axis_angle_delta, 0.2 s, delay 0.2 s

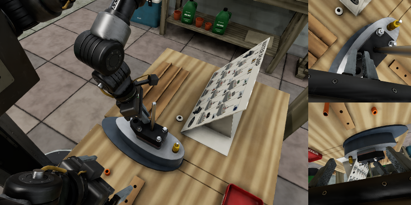R 469 -9 992, 17 56 -81, -96 29 0, 110. L 479 212 946, 40 15 -90, 34 -94 0, 14. Base. Camera 602 -128 1468, -18 61 -77, 94 34 5

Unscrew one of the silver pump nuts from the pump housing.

right position: 0.0 0.0 0.0
left position: 0.0 0.0 0.3; rotation: 0.12 -0.34 -0.93 1.3; gripper: 2.6
base: 0.0 0.0 0.0
